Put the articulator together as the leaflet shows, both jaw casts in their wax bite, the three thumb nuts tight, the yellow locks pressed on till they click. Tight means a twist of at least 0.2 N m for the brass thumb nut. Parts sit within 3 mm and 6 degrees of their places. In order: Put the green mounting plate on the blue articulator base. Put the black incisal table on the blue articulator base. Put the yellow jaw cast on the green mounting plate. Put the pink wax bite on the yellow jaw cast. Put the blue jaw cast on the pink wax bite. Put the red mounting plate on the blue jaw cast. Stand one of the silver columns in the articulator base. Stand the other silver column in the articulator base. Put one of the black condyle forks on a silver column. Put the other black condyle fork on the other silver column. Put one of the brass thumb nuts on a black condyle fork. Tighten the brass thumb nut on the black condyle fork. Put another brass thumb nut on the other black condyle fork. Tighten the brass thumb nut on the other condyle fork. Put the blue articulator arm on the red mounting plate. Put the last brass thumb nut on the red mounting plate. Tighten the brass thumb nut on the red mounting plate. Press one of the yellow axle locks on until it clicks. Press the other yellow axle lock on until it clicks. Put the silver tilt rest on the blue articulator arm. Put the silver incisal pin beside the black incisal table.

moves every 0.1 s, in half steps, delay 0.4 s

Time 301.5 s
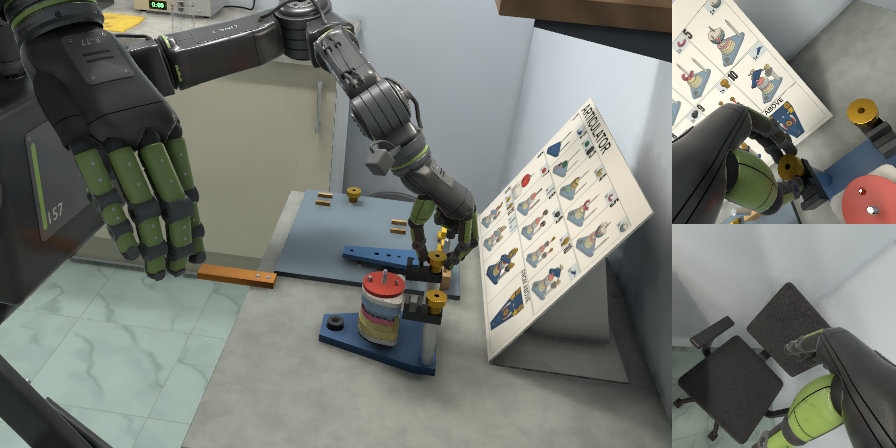C530 R466567363500600500573500431096t515488623i521606624m504606625r487607622l472604602e402556332 L543631460500600501405500531021t516472624i524436626m507436625r490459557l478458551e491573537

L500498500498580499500e513558491
L498498499498586499500e520578472
L497498501500590500500
L497498501500594500500
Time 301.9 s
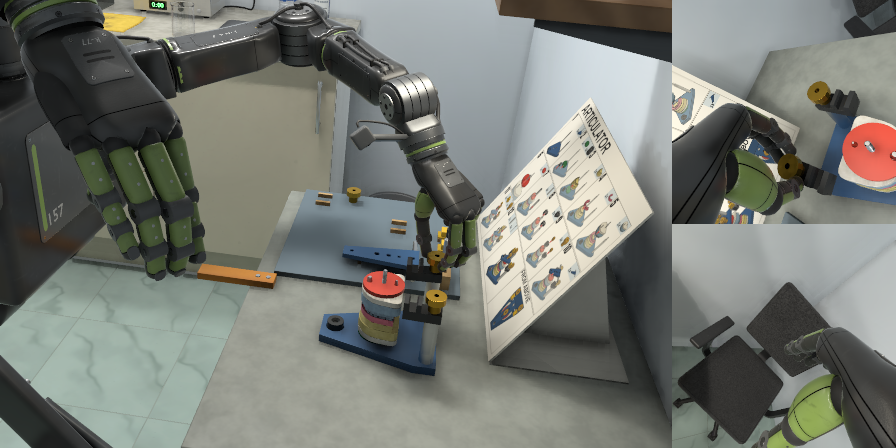C530 R466567363500600500573500431096t515488623i521606624m504606625r487607622l472604602e402556332 L543632460500600501440500580021t516472624i524436625m507436625r490458556l478458551e489578544

L497498501500596500500
L497498501500580500500
L496498500501558498500t499489497i499507498m500504499
L496496500501534498500t500496499i500503499m500501499
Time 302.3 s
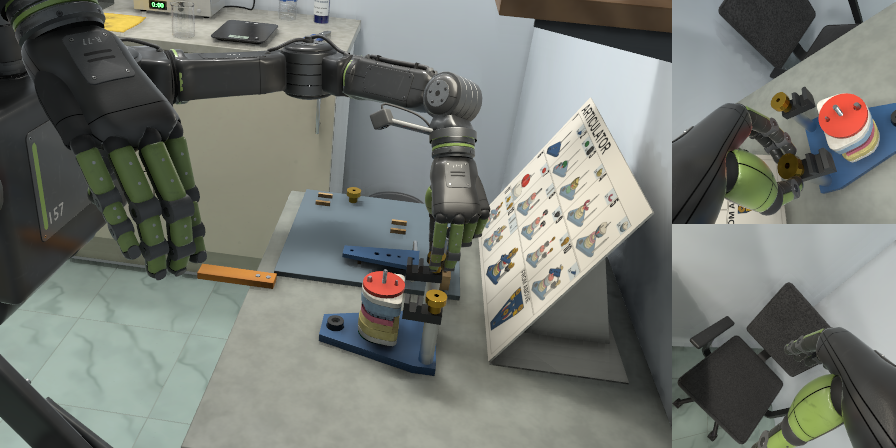C530 R466567363500600500573500431096t515488623i521606624m504606625r487607622l472604602e402556332 L543632460500600500501500600021t516471624i524435625m507436625r490458556l478458551e493591538

L497496501500518500500t500501500i500499500m500499500
L496498503500504500500t501502500i500496500m500497500
L496498503501492498500t500502500m500497500
L499498502503476499500
